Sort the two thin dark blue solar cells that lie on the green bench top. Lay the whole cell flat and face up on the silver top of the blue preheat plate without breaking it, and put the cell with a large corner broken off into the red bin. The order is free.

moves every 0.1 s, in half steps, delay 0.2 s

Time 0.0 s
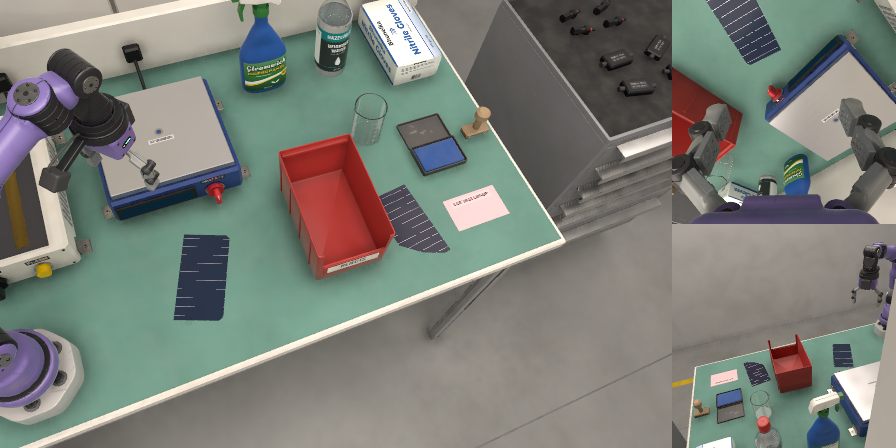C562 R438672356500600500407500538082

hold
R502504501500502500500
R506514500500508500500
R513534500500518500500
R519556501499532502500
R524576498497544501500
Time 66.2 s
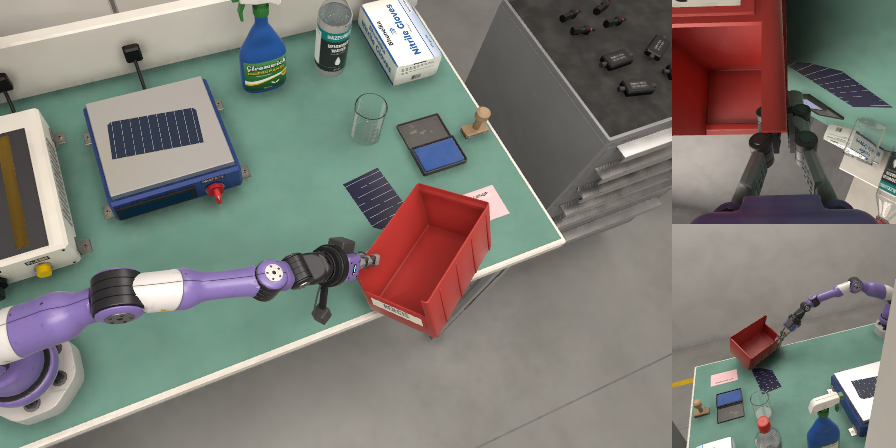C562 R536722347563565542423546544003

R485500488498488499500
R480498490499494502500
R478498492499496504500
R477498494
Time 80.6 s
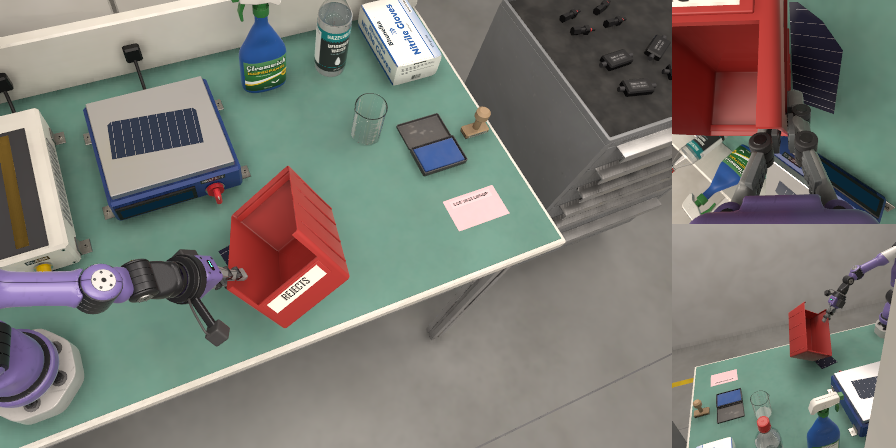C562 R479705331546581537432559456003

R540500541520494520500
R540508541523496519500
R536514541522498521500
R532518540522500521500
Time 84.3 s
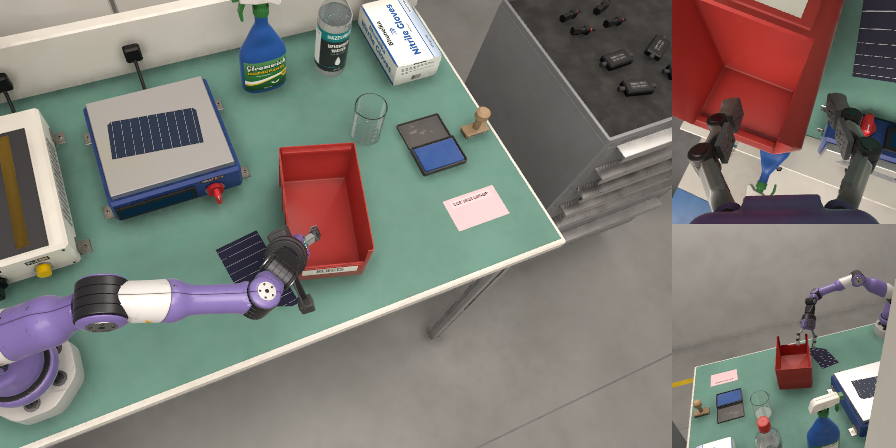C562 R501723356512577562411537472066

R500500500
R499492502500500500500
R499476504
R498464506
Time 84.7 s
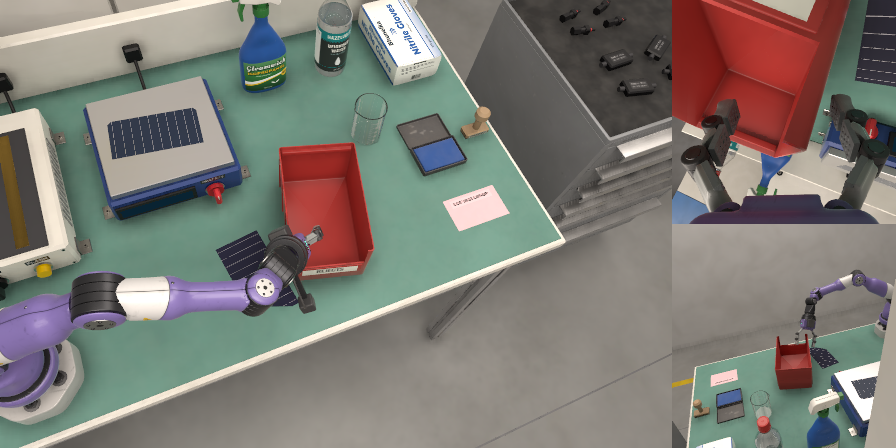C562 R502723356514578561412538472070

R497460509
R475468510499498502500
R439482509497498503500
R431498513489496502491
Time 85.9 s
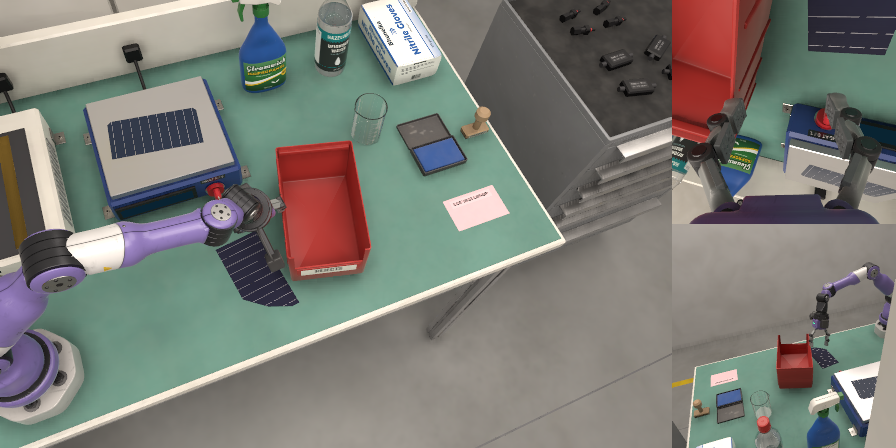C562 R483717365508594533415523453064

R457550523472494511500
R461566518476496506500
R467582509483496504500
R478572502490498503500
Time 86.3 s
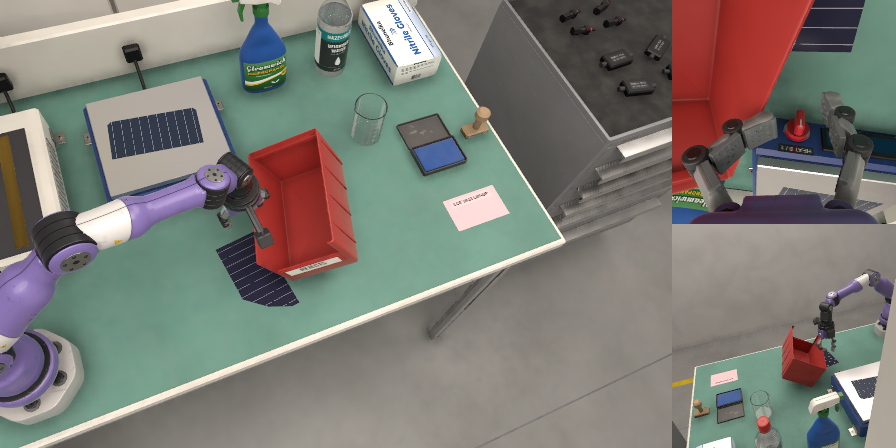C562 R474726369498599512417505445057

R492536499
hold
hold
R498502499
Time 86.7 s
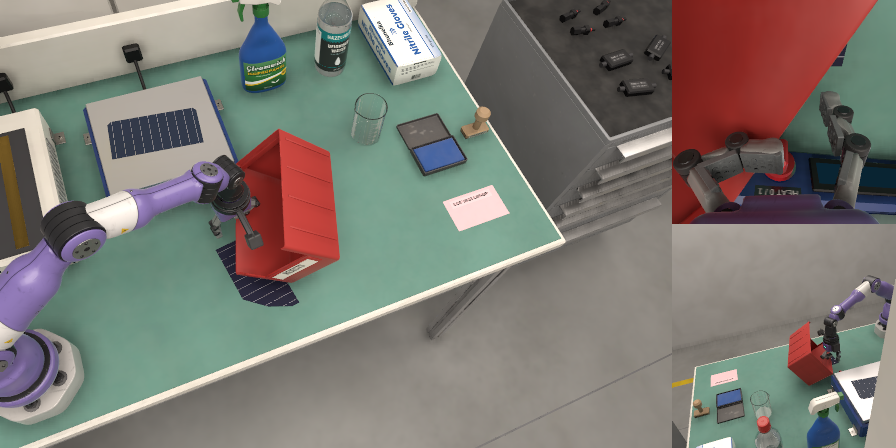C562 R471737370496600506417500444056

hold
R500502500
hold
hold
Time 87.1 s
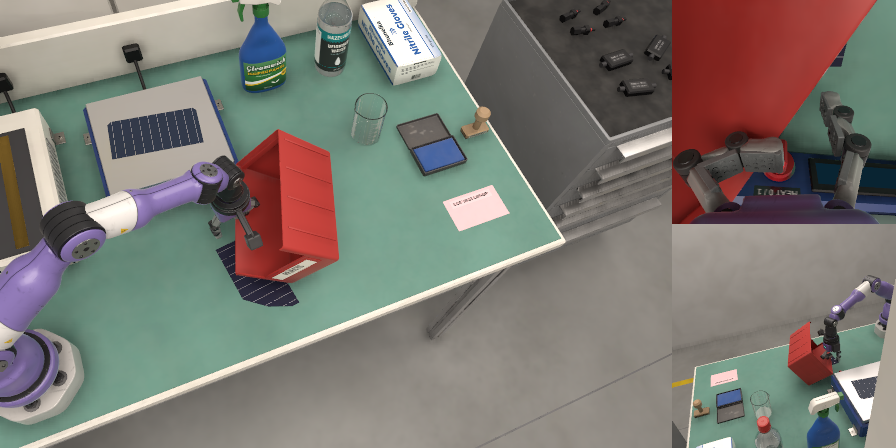C562 R470737370496600506417500444057

hold
R504492500503500497514
R509484499505502493500
R512480496503504491500
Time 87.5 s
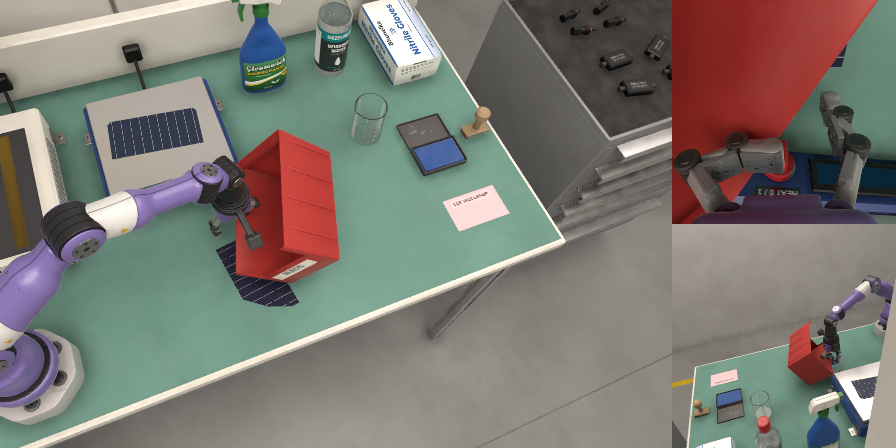C562 R471737370496600506417500444056

R514480497503506491500
R518482496506506489494
R519484494506506489500
R522486493504506489500
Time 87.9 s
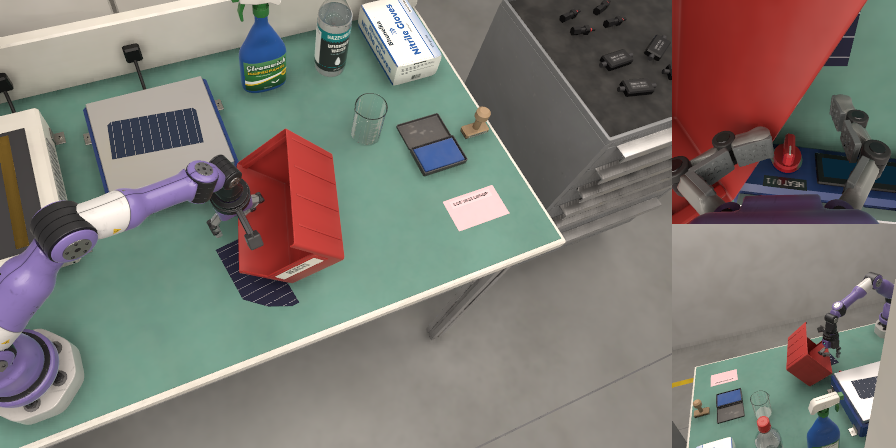C562 R473733369503600509416507446073

R522488493503506491500
R520490492503504491500
R520490492502504490500
R521490491501506492500
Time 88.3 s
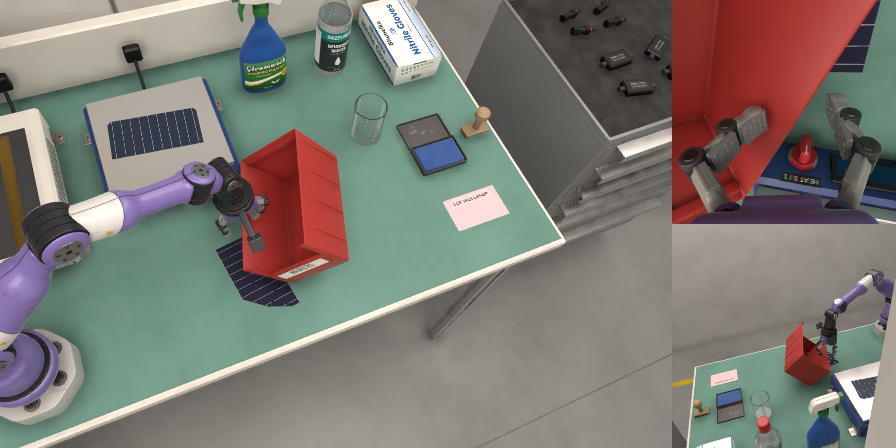C562 R478730368511599512415516450064

R522488491503506493500
R523488489503504493500
R523490489501504492500
R523492489500504494500
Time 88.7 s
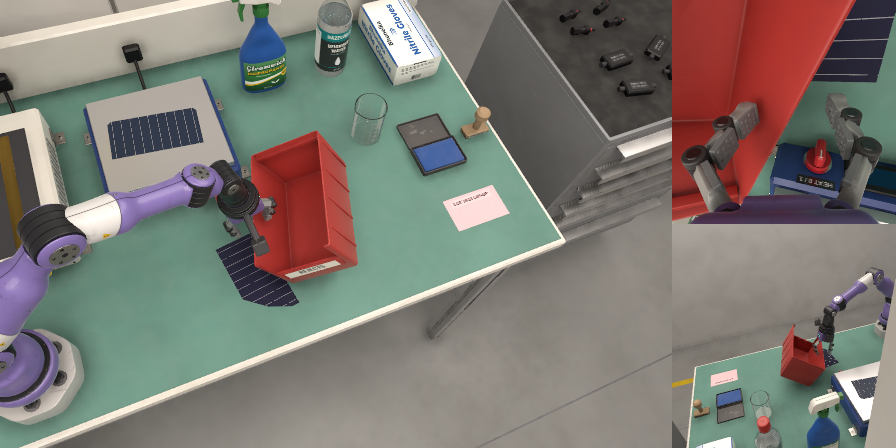C562 R482727366518597514414522454065

R521492489500504494500
R521492489500506496500
R521490489500506496500
R523490489500504496500
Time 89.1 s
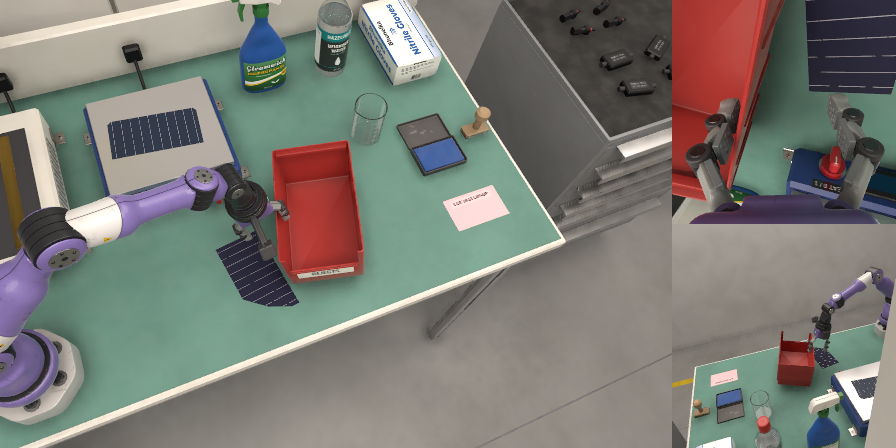C562 R488725363524596514414528457067

R523490489500504496500
R523492489501504496500
R523492489501504496500
R523494489501504496500
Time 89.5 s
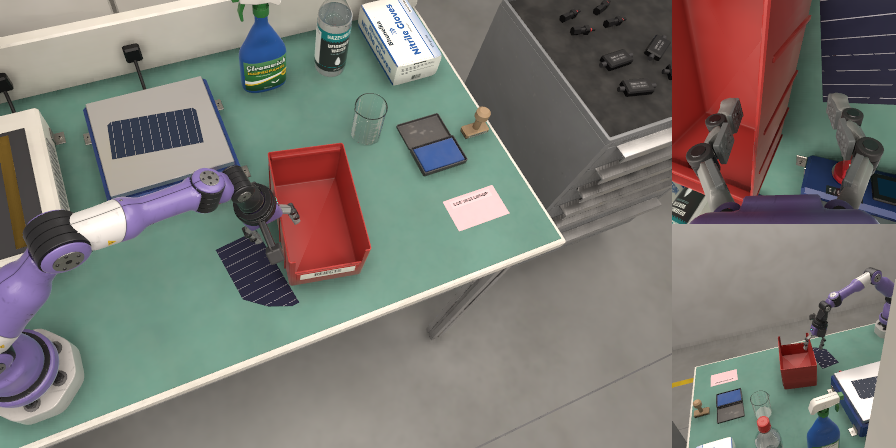C562 R492723361527595513413530460066

R521494491501504496500
R521494491501504496500
R519496490500502496500
R511498493
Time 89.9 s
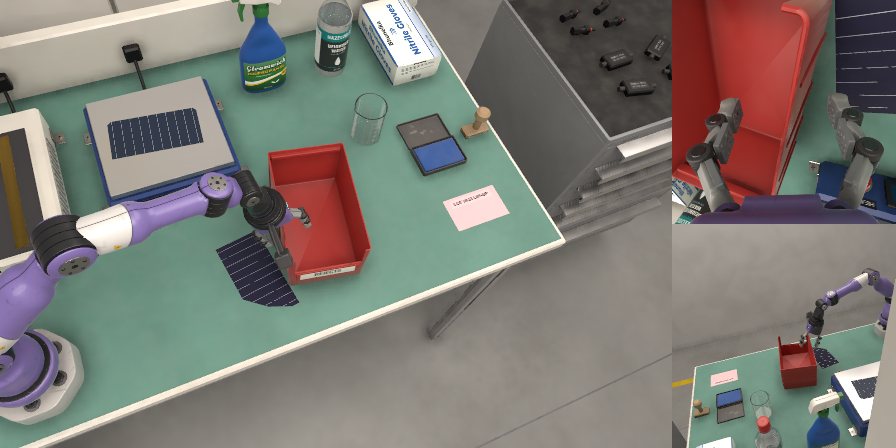C562 R498721359530594513413533463066

hold
hold
R495500513501504498500
R491500524501508498500
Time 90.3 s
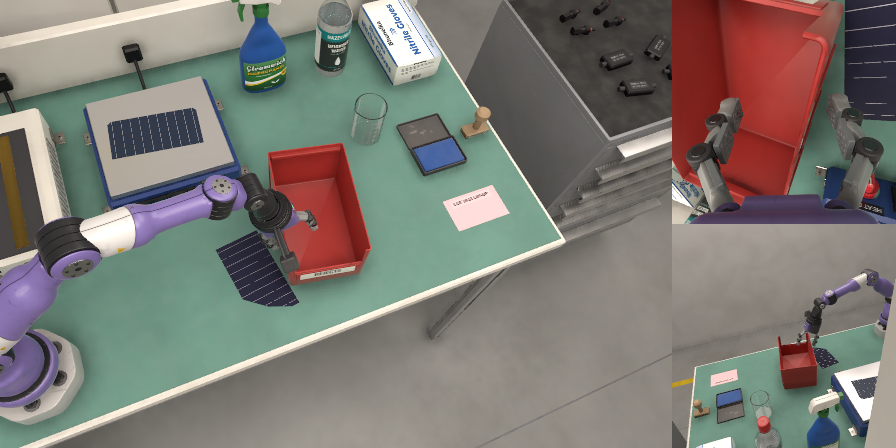C562 R500721357531594513413534464066

R492500527501508498500
R497500526501506498500
R501500526501506498500
R503500527501504498500
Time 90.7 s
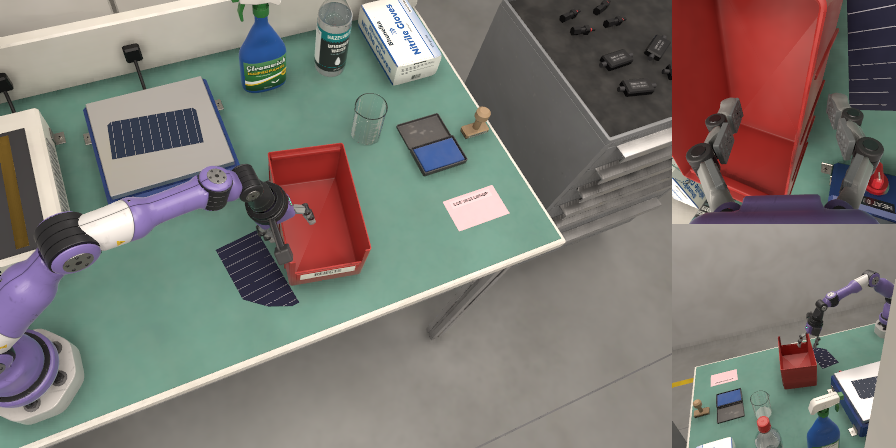C562 R499721362533594512412535468066

R509500521503502497500
R514500514
R518500509501500498500
R519500507
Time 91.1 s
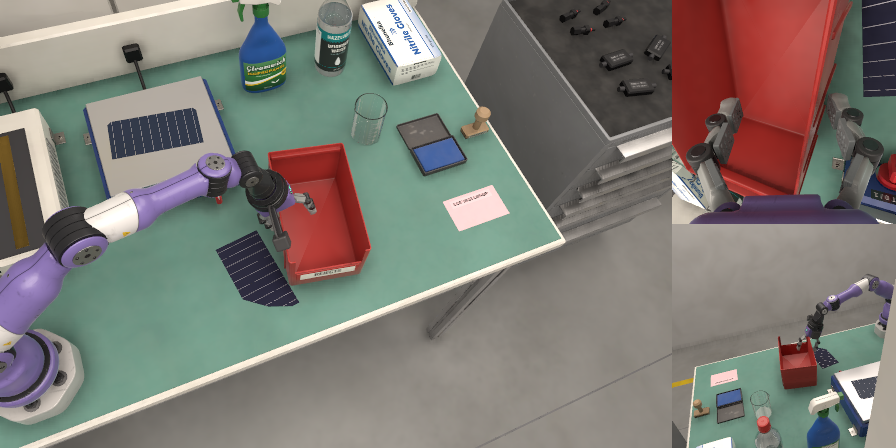C562 R500721367535593512412537471066

R521500508501498496500
R521498508
R521498508501498496500
R521500506501498496500
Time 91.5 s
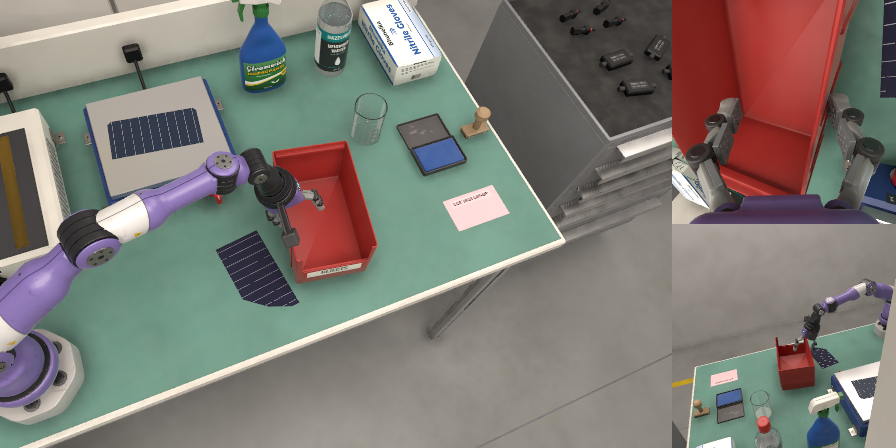C562 R504721369536592512413538470067

R520500503501498496500
R519498501501500496500
R501490498
R482480496500500500500
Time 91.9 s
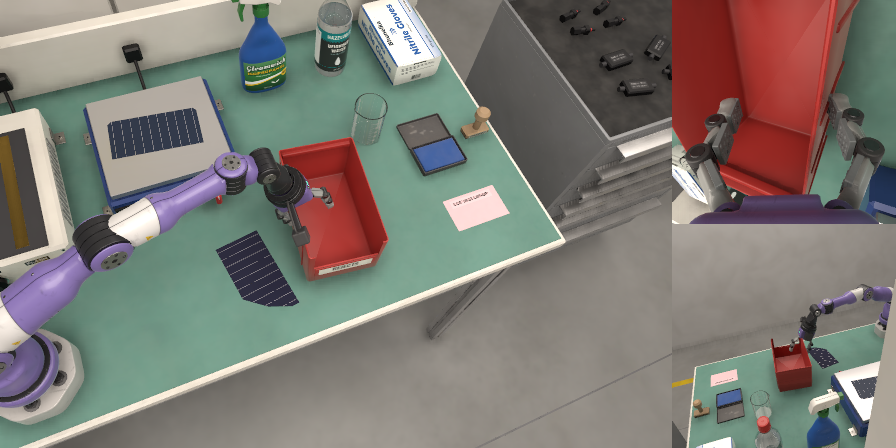C562 R508721370538592513414540470067

R477466498499498502500
R478456501499496504500
R484452503498494506500
R489452502
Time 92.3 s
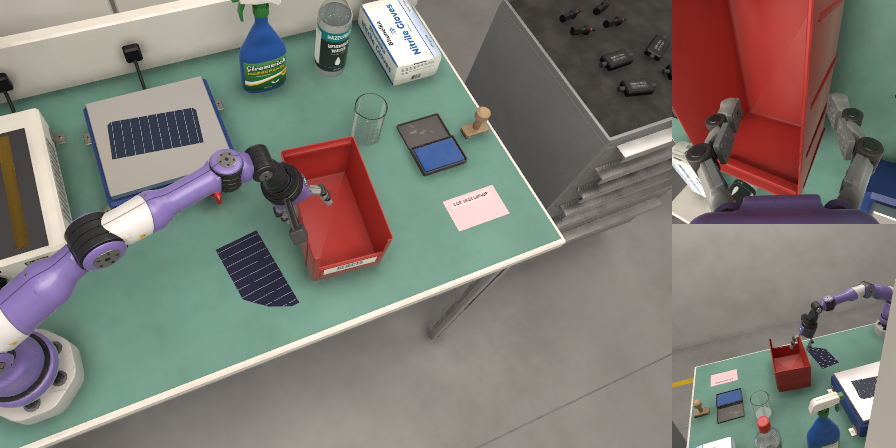C562 R505715369538592514414540469066

R493472502499498504500
hold
R500502500
hold
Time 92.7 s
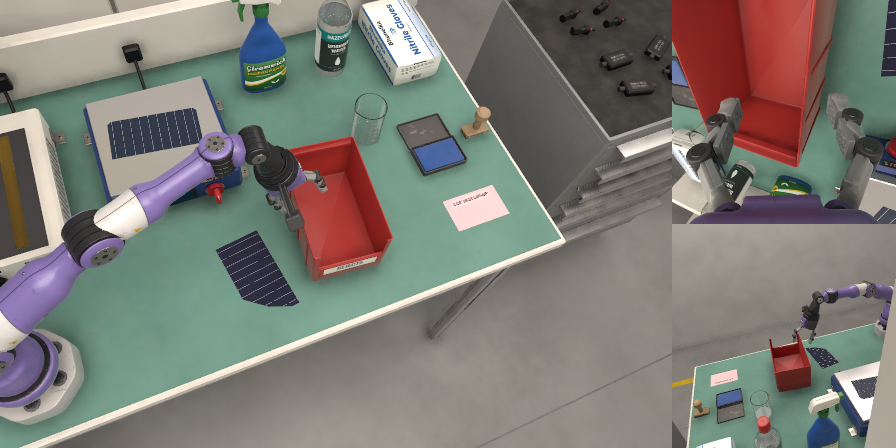C562 R503707370535593514414537466066

R496500499500500500495
R476500495499496504500
R451498495498492510500
R438500494497490514505
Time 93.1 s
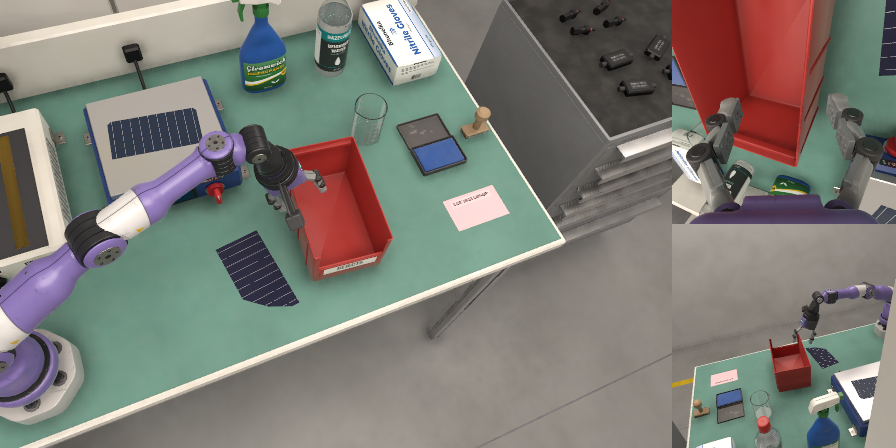C562 R503707370534593514414537466066

R434508495496490518500
R432524498495488519515
R434540501494488521500
R441552504492490521500
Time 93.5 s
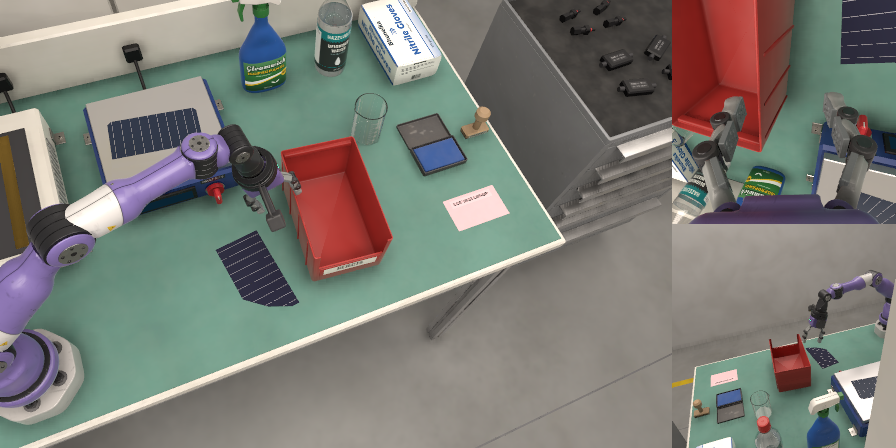C562 R489708368524596514413527459061

R449558505493490519500
R457556505496492518497
R466552506496494516500
R471552504495496513500
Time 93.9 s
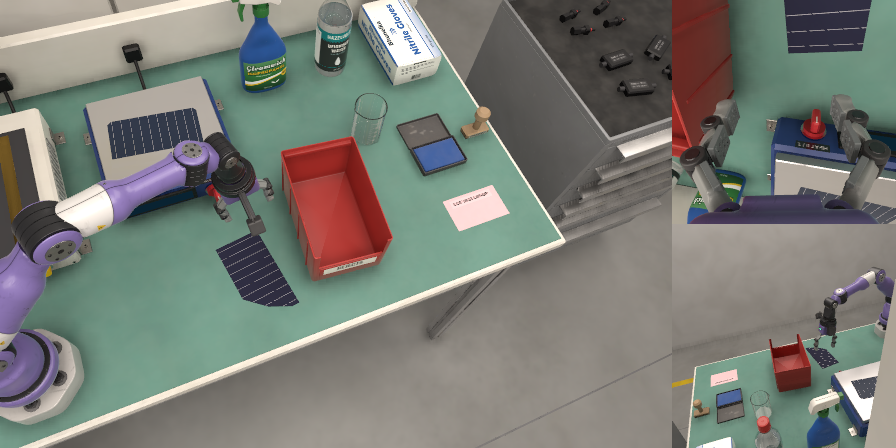C562 R476720369509599510414513451077

R475554504496498511500
R482556504497498509500
R486552503497498507500
R493532502
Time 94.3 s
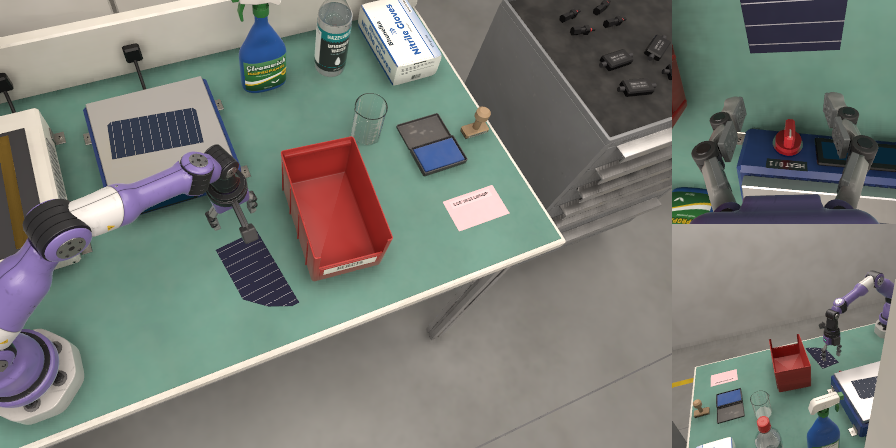C562 R470732370499600507414503448061

R498510499499500502500
hold
hold
hold
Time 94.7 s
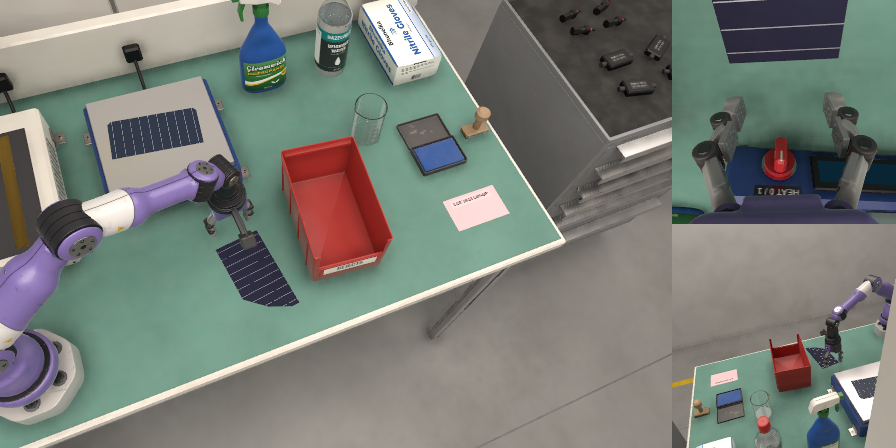C562 R469738370497600506415500448062

hold
R503516497
R506532496
R504530495
R501520498
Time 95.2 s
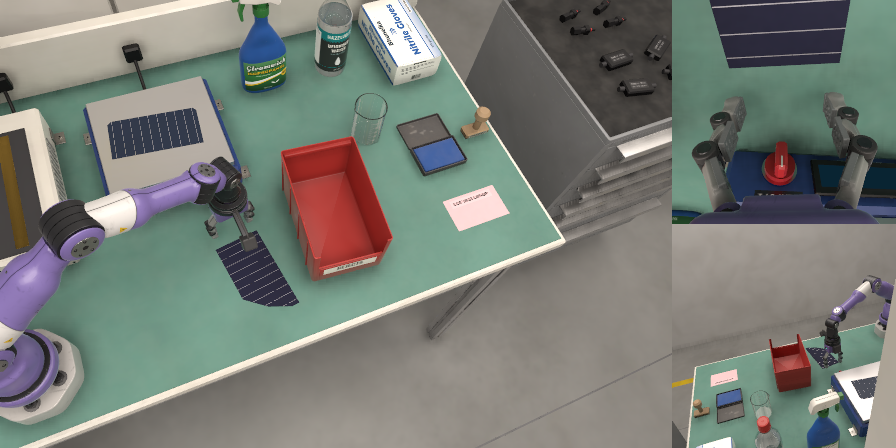C562 R469740370496600506415500448061

R501516498
R501516498
R500510500
hold
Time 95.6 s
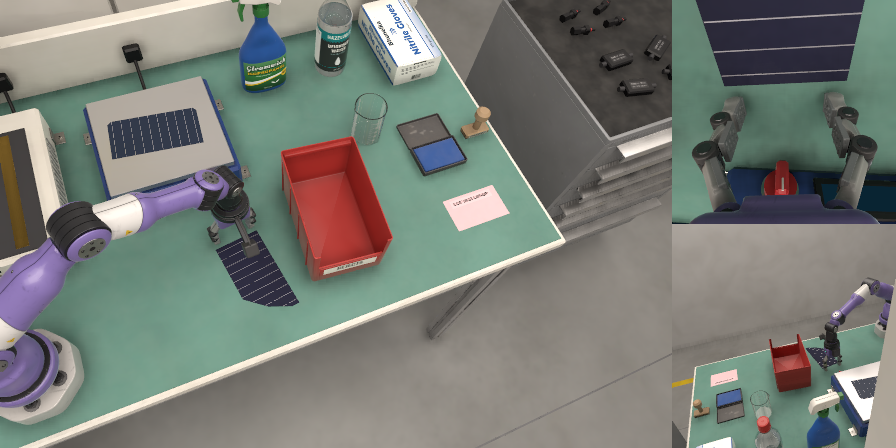C562 R470745369496600506415500448062

hold
R504504495
R507504488
R513504481500502500500
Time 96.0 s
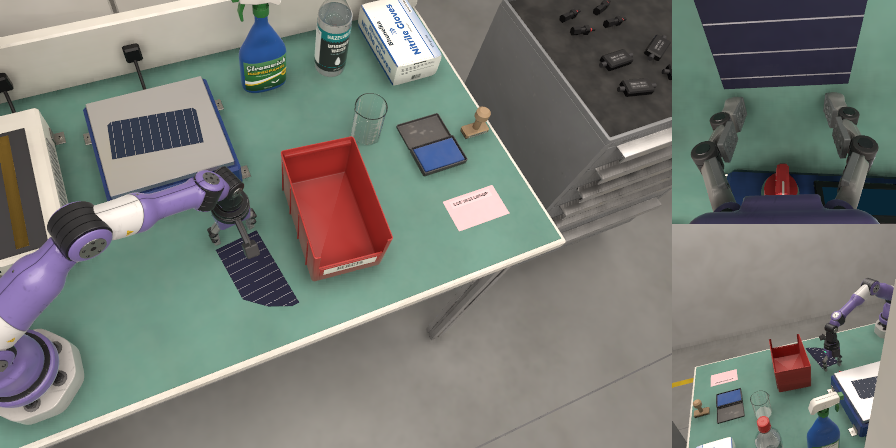C562 R470745369496600506415500448062

R517504478500506500500
R517504477500508500500
R517504477500506500500
R519504477498506499500
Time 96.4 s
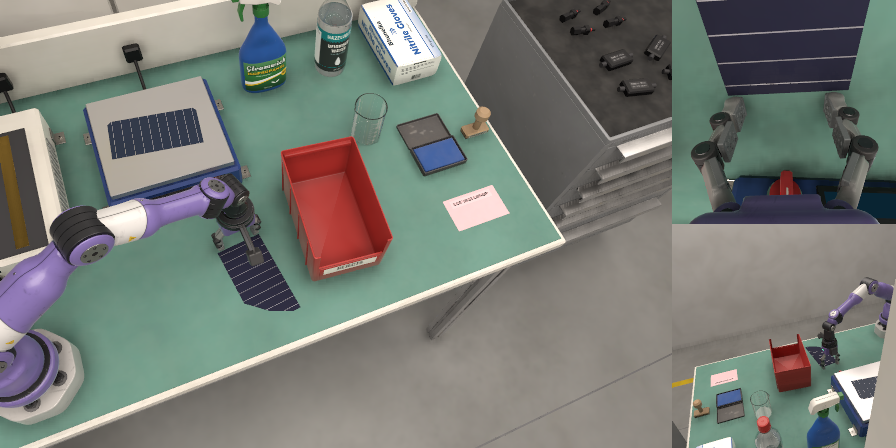C562 R473745366496600507413500450062

R518504479498508499500
R517504477498508499500
R517504477498508499500
R517504477498508499500
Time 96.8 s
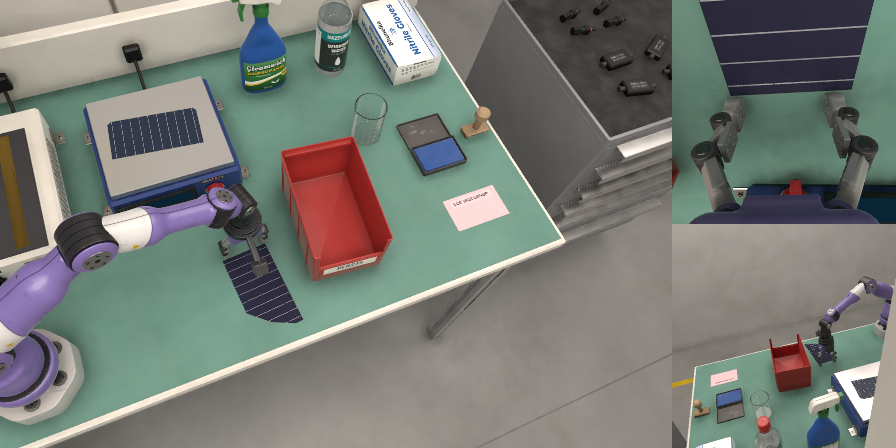C562 R476745361496600507411500455062

R515504476500506500500
R515504478500506500500
R515504476498508499500
R515504476498508499500
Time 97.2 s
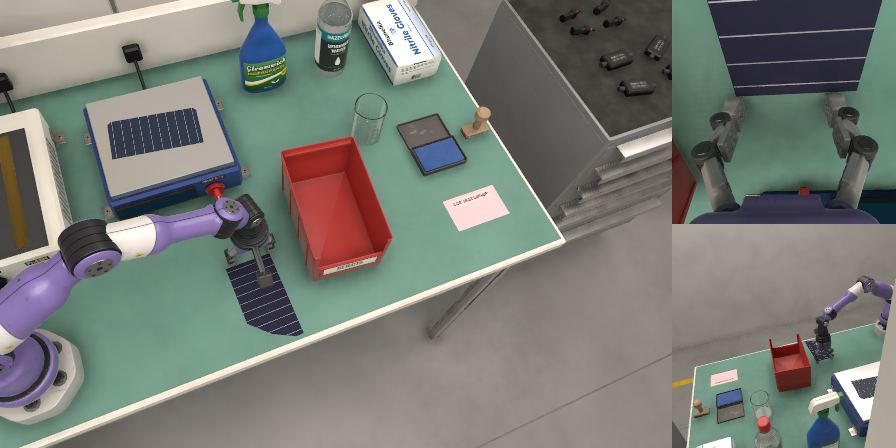C562 R480745357497600507409500459062

R515504476498508499500
R515504476500508500500
R514504475500506500500
R514504475498506499500
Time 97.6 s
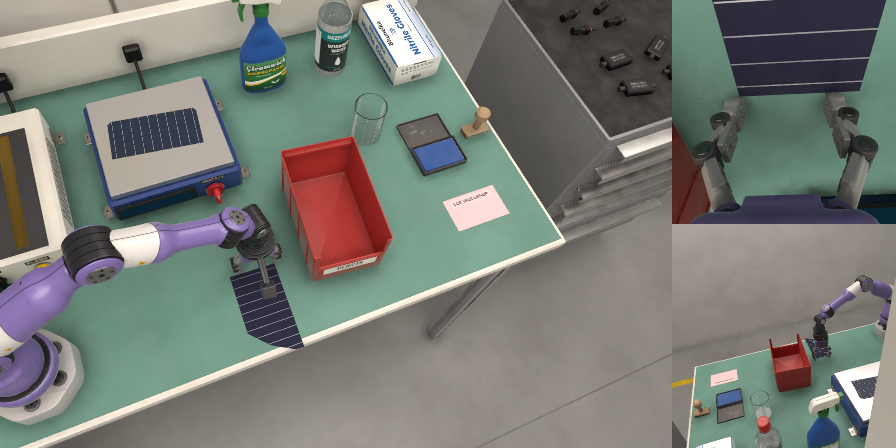C562 R483745352497600507407500464062

R514504475498508499500
R514504473498508499500
R514504475498506499500
R514504475498506499500
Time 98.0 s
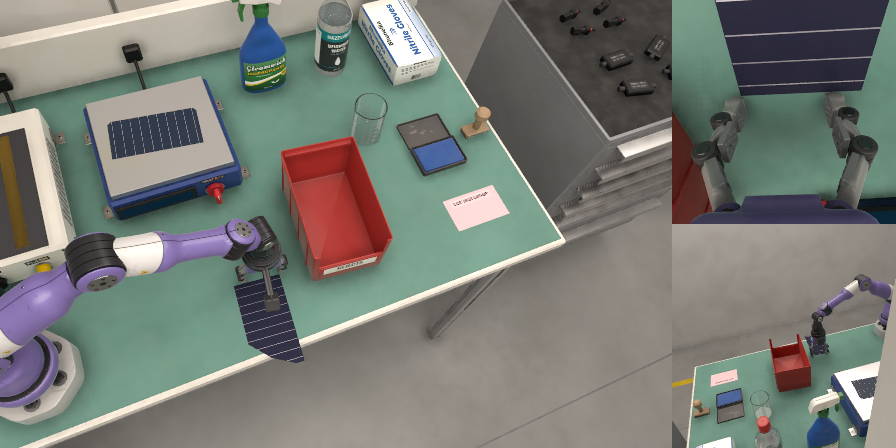C562 R486745347497600507405500470062

R512504474498508499500
R512504474500508500500
R512504474500506500500
R512504474498506499500
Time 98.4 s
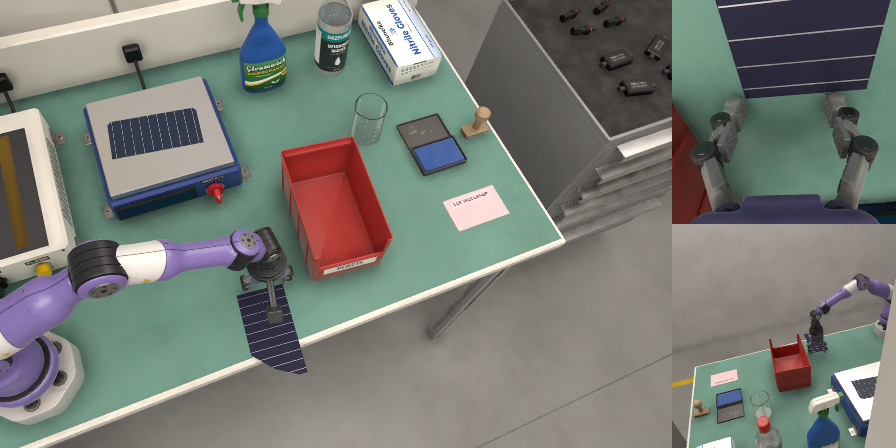C562 R488745342498600507403500475062

R511502476498508499500
R505498487
R501494503
R498480510
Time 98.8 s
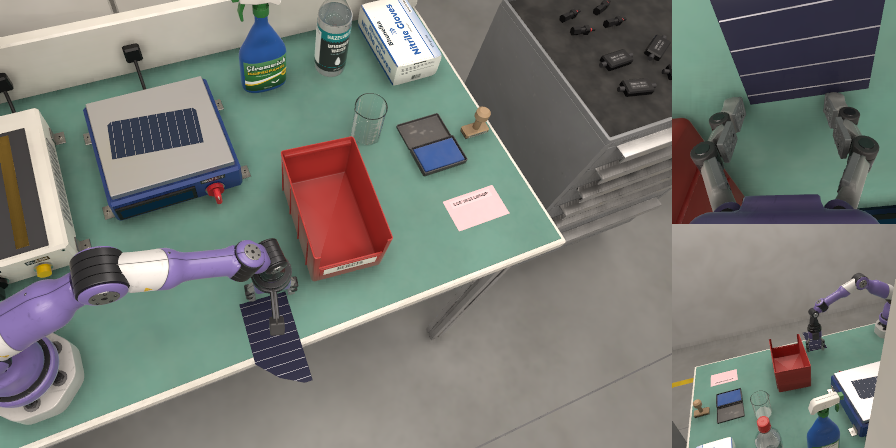C562 R491745337498600507402500480062

R498468510
R499478508
hold
R500500500
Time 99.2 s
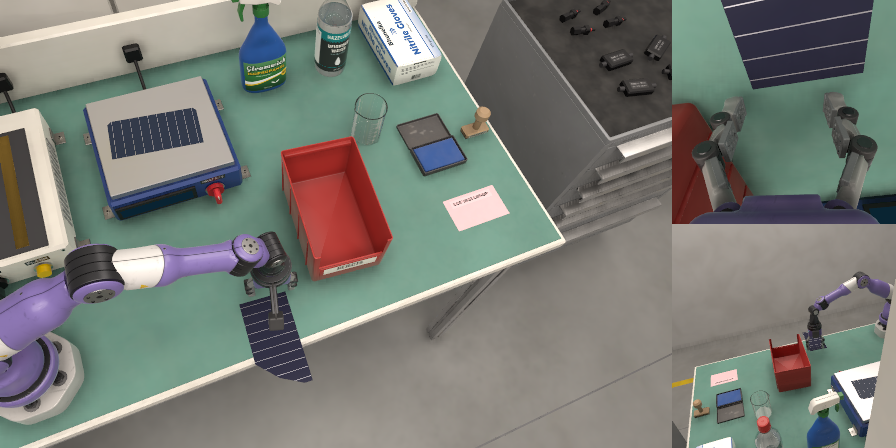C562 R490740339499600507402500480062

hold
R497500501500498500500
R480506503500486500500
R464512504500476500500
R474514501500482500500
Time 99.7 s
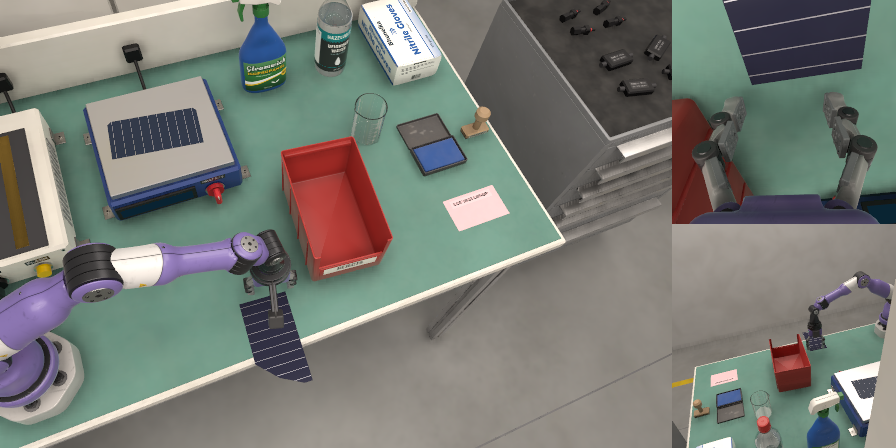C562 R488741340498600507403500475061

R492512499
R500510500
R500510500
R500512500
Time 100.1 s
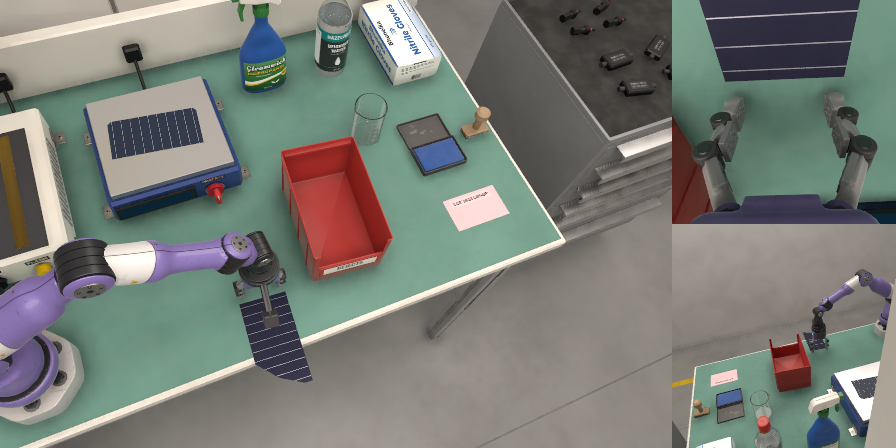C562 R485743340498600506405500467061

R501510498
R503506493
R505504487
R506504483
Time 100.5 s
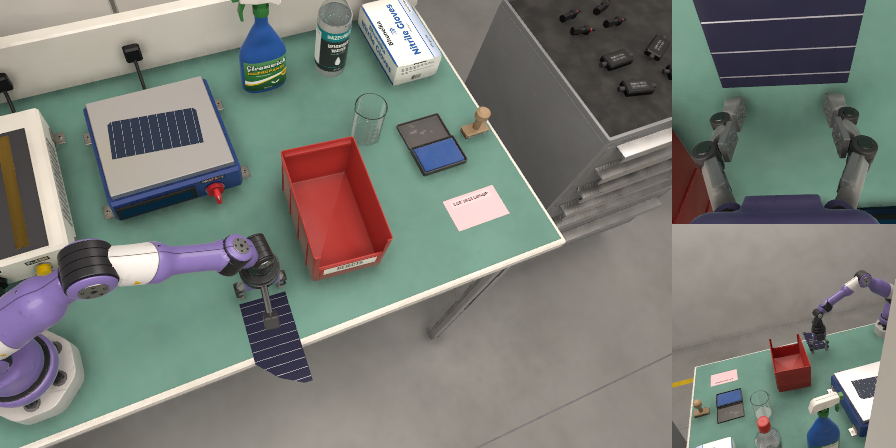C562 R485745340498600507405500467062

R504504482
R504504482
R504502482
R503500493
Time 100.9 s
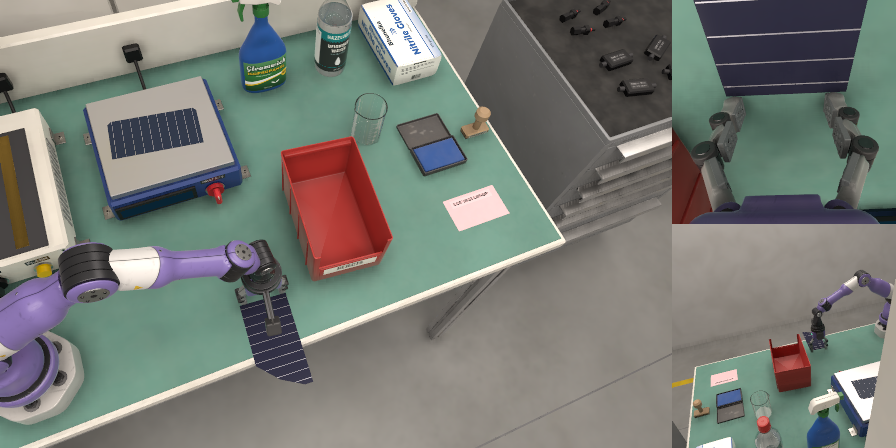C562 R486745337498600507405500467062

R499494504
R497478509
R497468509
R497478507
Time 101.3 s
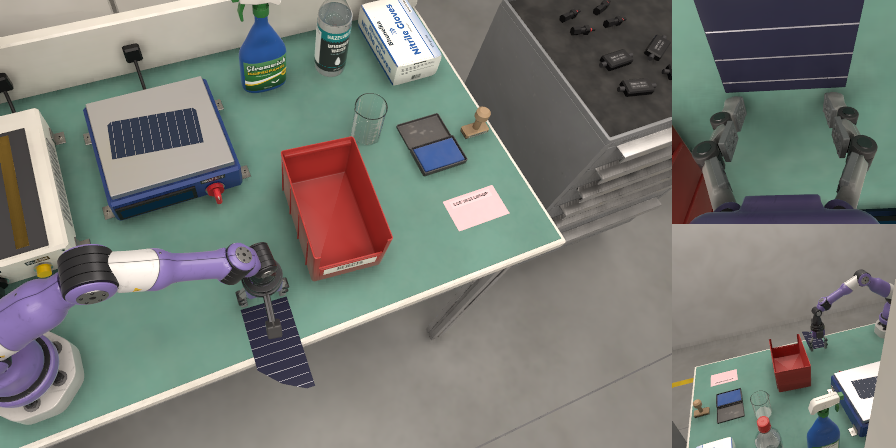C562 R486743336498600507405500468061

hold
hold
hold
R511494489504506489479
R520490480509514476500
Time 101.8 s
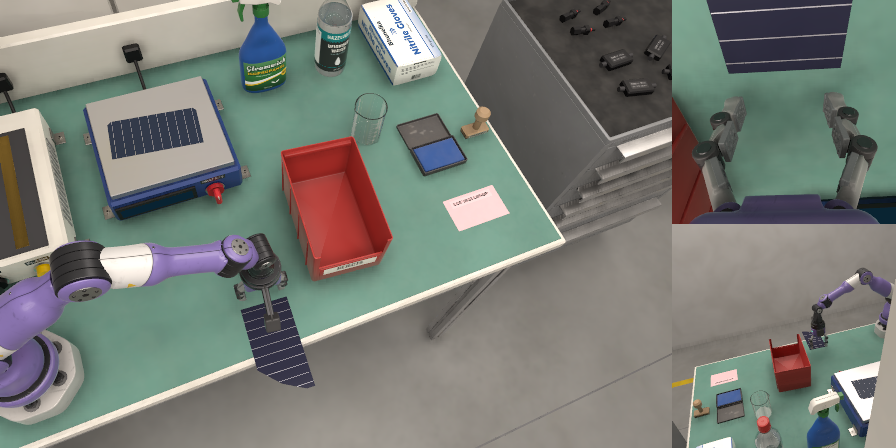C562 R486740337498600506405500468061

R522494474510516472500
R519498471510516472500
R514500467509516471500
R512498462505516470500
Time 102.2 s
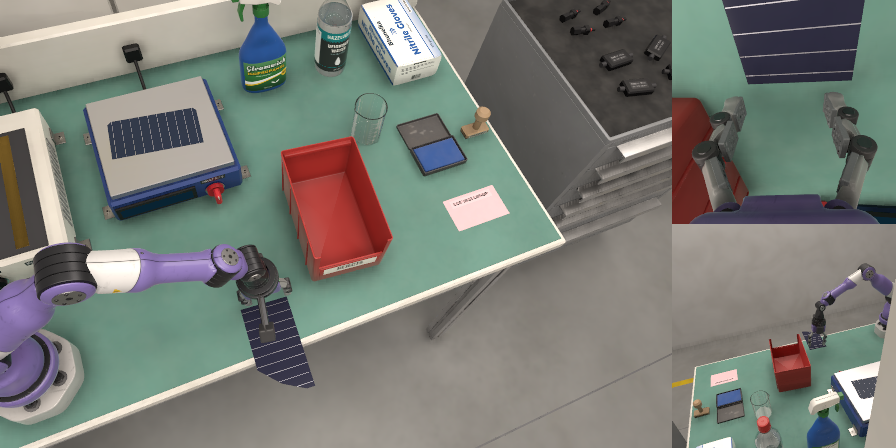C562 R490739333516598512404518477061

R509496459503514469500
R507494458503514469500
R502492456501512468500
R498492454499512468500
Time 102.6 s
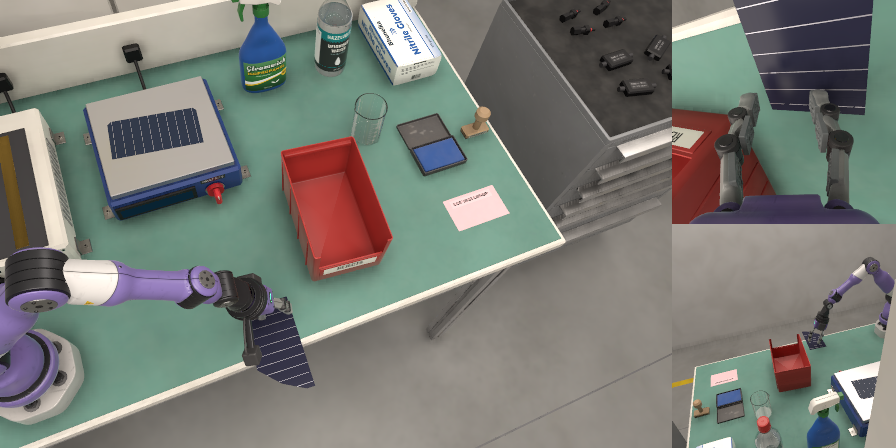C562 R492738325536592514408538488041

R492490452499510470500
R487488450497510469500
R480486452495508468500
R475486452493506467500
